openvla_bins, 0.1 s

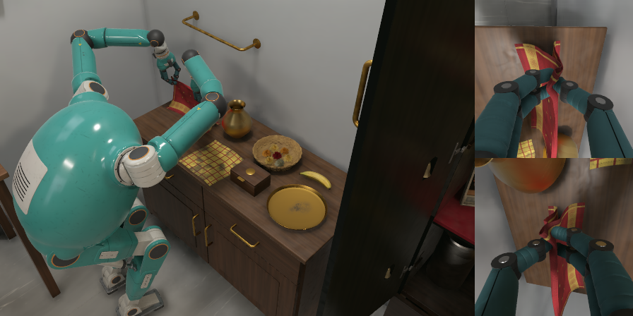R -127 -242 1871, 21 59 78, -71 64 -29, 0, tips 0 -7 145, 12 5 146, -12 4 146. L -285 -353 1996, 21 59 78, 71 -64 29, 0, tips 0 5 146, 12 -6 147, -12 -6 147. Base. Camera 1213, -1 -74 -67

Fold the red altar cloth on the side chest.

131 124 128 131 130 126 0 128 128 128 128 128 128 128 128 128 132 123 128 131 130 126 0 128 128 128 128 128 128 128 128 128 128 128 128
